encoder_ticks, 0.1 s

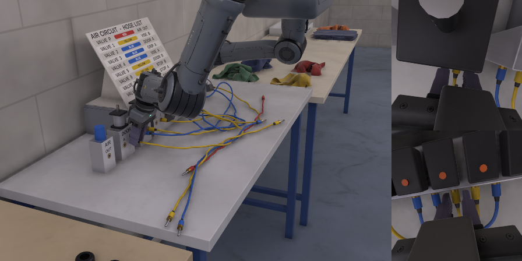R joints 0 20 1 86 -40 -60 42, 486 -340 60, 34 0 -94, 0 -100 0, 21. L joints 20 8 -51 77 -16 -70 66, 488 8 59, 34 0 -94, 0 -100 0, 26. Torso joints 654. Base. Camera -253 1106 625, 40 -83 -38, -91 -42 -3
2052,2276,2061,3031,1587,1370,2526,21,2280,2136,1471,2921,1870,1249,2793,26,654,0,0,2048

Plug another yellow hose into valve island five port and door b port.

2052,2276,2061,3031,1587,1370,2526,0,2280,2136,1471,2921,1870,1249,2793,26,654,0,0,2048
